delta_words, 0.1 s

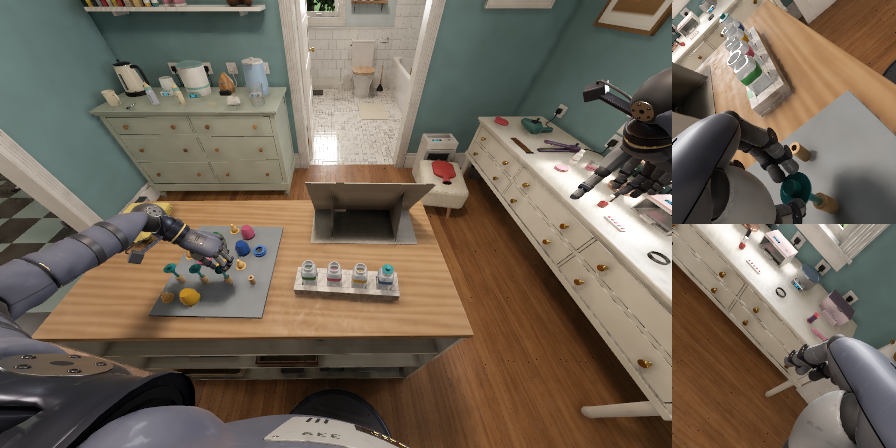R 556 301 370, 0 100 -1, 97 0 23, 96, tips 15 -12 123, 21 106 124, 4 106 125, -13 107 122, -28 104 102. L -359 595 365, 4 100 -1, -100 4 8, 21, tips 15 -29 124, 24 -65 126, 6 -65 125, -10 -40 66, -21 -39 60. Base. Camera 706, 0 74 67, 100 0 0

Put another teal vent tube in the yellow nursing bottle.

R right 0t500500500 L right 0 tipaway 0 open 1t500500500i500500500m500500500r500500500l500500499 B500500500
